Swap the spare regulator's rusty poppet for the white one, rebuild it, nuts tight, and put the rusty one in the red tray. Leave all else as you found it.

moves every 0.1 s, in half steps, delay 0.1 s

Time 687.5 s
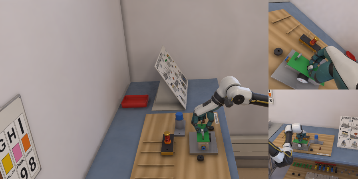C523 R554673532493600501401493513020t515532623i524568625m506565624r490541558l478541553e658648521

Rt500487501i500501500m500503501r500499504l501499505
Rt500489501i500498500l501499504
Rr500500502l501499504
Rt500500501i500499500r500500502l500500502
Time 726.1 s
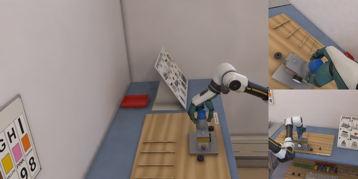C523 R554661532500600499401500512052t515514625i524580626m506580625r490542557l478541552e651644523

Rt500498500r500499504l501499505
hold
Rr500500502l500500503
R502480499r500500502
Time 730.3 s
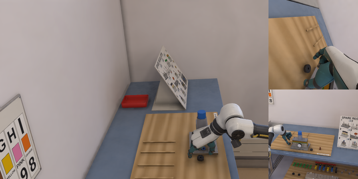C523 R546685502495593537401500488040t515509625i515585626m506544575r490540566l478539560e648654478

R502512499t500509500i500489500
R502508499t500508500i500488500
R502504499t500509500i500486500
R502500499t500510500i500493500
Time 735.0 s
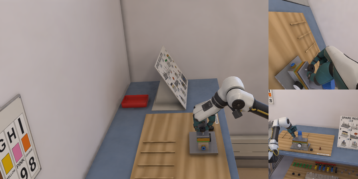C523 R551663517495593537401500488012t516527624i516562625m507546563r490543556l478541551e646653493

R502492496
R500494497
hold
hold
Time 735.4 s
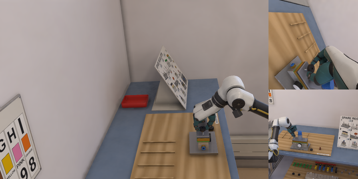C523 R551663517495593537401500488012t516527624i516562625m507546563r490543556l478541551e646653493

R503500500
R503504500
R504508499
R503508498
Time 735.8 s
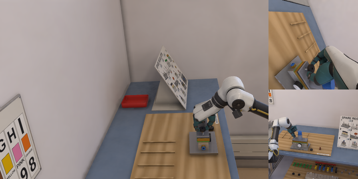C523 R551663518495593537401499488012t516528624i516562625m507546563r490543556l478541551e647653493

R503510498
R502514499
R502496499500500500500
hold
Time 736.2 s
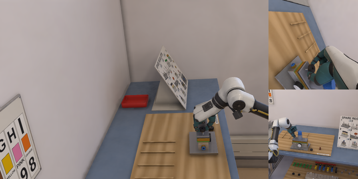C523 R551663517495593537401499488012t515528624i516562625m507546563r490543556l478541551e647653493

hold
hold
hold
hold
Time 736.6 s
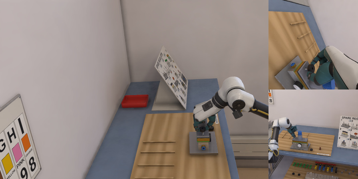C523 R551663517495593537401499488012t516528624i516562625m507546563r490543556l478541551e647653493

R503494498
R503490498
hold
hold
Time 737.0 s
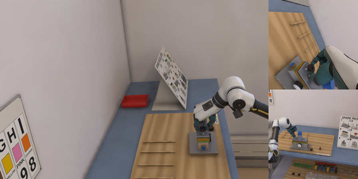C523 R551663517495593537401499488012t516527624i516562625m507546563r490543556l478541551e647653493

R502496499
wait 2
R502500499
R502502499
R502506499
R502508499
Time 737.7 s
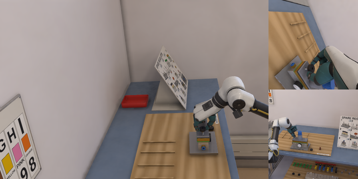C523 R551663518494593537401499488012t516527624i516562625m507546563r490543556l478541551e647653493

R502510499t502515496
R500510500
hold
R500498497500500500500
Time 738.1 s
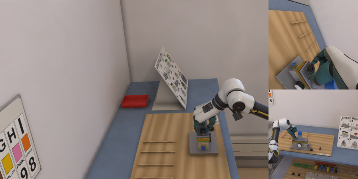C523 R551666518495593537401499488012t517526624i516561625m507546563r490543556l478541551e648653493

hold
Rt501517496i502485495
Rt501513497i501488497
Rt500505499i500496499
Rt500499500i500501500
Rt500497500i500503500
Rt501495500i501505500
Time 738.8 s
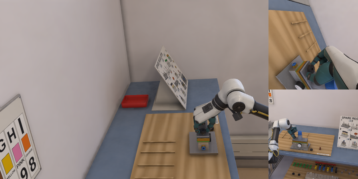C523 R551666518495593537401499488015t516524624i516563625m507546563r490543556l478541551e648653493

Rt500495500i500508500m500498504r500498504l500499503
Rt499498500m500499506r500499504
Rt498501500i499504500m500500506r500498507l501498506
R503496498t499502500m499500506l501499503
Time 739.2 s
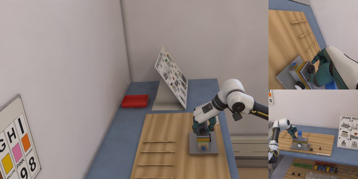C523 R551666518495593537401499488022t516521624i515571625m507544568r490541560l478540554e648653493

R506496488502500499500m499499505r500500503
R509496478500500497500t500505500i500496500m500499505r500500503l500500504
R507496472
R508496477t500502500i500498500
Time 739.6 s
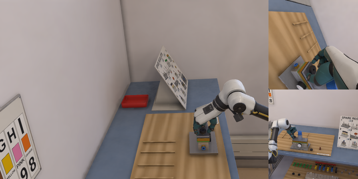C523 R552666514496593537401501488016t515525624i515568625m507543574r490541565l478539559e648654489

R515496504t500504499i500496499m500500499l501500500
R519496536t500502500i500499500m499500500l501500500
R501496552t500503499i500496499m500500499l500500499
R480496547t500505499i500492498m500500497r500500497l500500497
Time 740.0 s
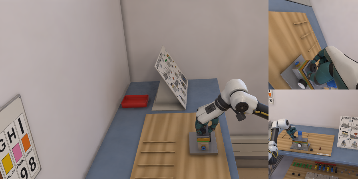C523 R554666519496593537401500487014t515528624i515571626m506543574r490540566l479539559e649654495

R473498510t500504499
R476496468m500500497r500500497
R498496444t500502500m500500497r500500497l501501498
R520496447i500499500m500500497l501501498
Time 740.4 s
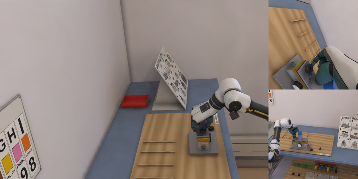C523 R550666518496593537401501488015t508523624i516561623m507543570r490540562l479540556e646653492

R531496482m500500497r500500497l500501498
R526496525t504503500i499505502m500500506r500500505l500499504
R504498552t501497501i499506502
R482498553t500496501i499503501
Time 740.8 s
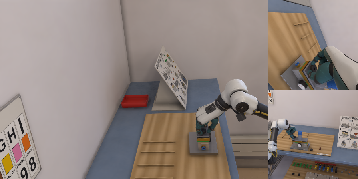C523 R553666518495593537401500487012t515529624i515570626m507543573r490540564l479539558e649654495

R471500514
R475494466i500498500
R499494438
R522494443
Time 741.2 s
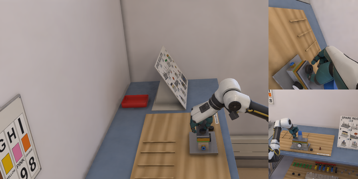C523 R550666517496593537401501488020t510520625i515567626m507543574r490540566l479539559e646653491

R531494482t506509499
R527496530
R504498552t500501500
R479498546
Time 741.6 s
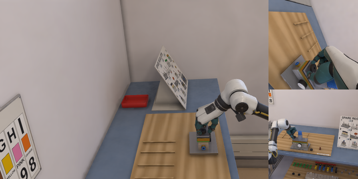C523 R553666518495593537401500487014t516528624i515570626m507543575r490540566l479539559e649654494

R472498509i500495499
R476494465i500498499
R502494443
R525492446i500501500
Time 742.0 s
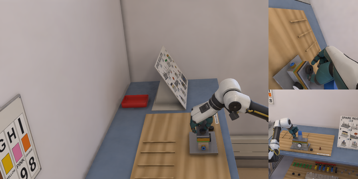C523 R550666517496593537401501488020t510519625i515566625m507543575r490540566l479539559e646653491

R534494485t506509499i500501500
R528496531
R504498555t501501500
R479498548
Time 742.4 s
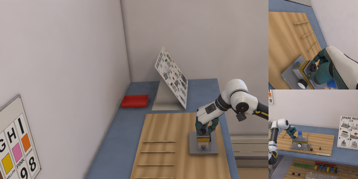C523 R554665518495593537401500487015t516528624i515571626m507543575r490540566l479539559e649654495

R471498512t499499500i499494499
R476494468i500497500
R501494442i500499500
R524496445
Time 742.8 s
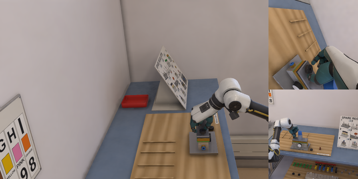C523 R550666517496593537401501488020t510520625i515566625m507543575r490540566l479539559e646653491

R534496485t506508499
R527498530t503505499
R502498556t501501500
R478498551t499500500
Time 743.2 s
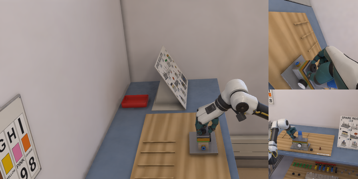C523 R554666518495593537401500487014t516528624i515571626m507543575r490540566l479539559e649654495

R471498512
R476496465
R501496442
R523494448t503503500
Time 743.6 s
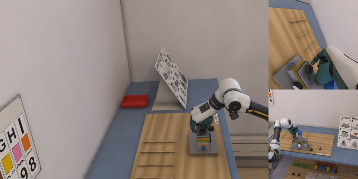C523 R550666517496593537401501488020t510520625i515566625m507543575r490540566l479539559e646653491

R534492485t507508499
R527494530
R502496553t501501500
R477496550t499500500
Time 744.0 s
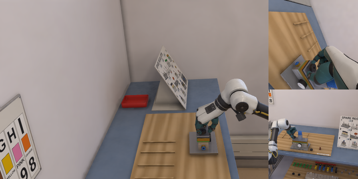C523 R553665519496593537401500487014t516528624i515571626m507543575r490540566l479539559e649654495

R470496510t499499500i500495499
R475494466
R500496440
R522496443
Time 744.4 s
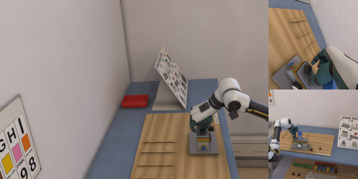C523 R549666517496593537401501488021t509519625i515566625m507543575r490540566l479539559e645652491

R523496460t507510499
hold
Rt501502500
Rt499499500
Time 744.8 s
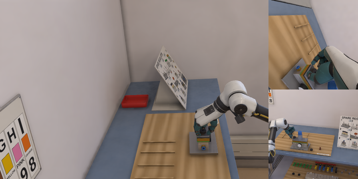C523 R552666512496593537401500488011t516528624i515566625m507543575r490540566l479539559e647654487

hold
hold
R504496495
R504496495
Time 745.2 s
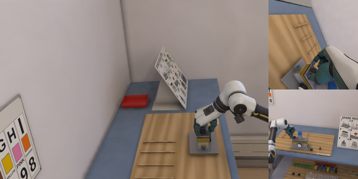C523 R552666512496593537401501488013t515527624i515566625m507543575r490540566l479539559e647654487

hold
hold
R514496522
R522496543500500503500
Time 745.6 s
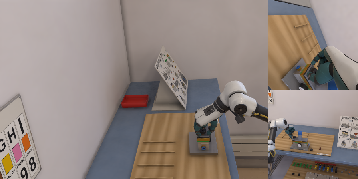C523 R553666513496593537401501488013t515527624i515566625m507543575r490540566l479539559e648654488

R506496555
R480496547
R470498510i500494499
R475498466
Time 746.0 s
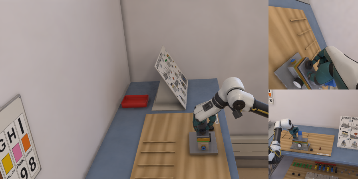C523 R550666521495593536401500488013t514527624i515566625m507543575r490540566l479539559e647653497

R500498443
R524496449t503503500
R535496484t506508500
R529496526t503505500
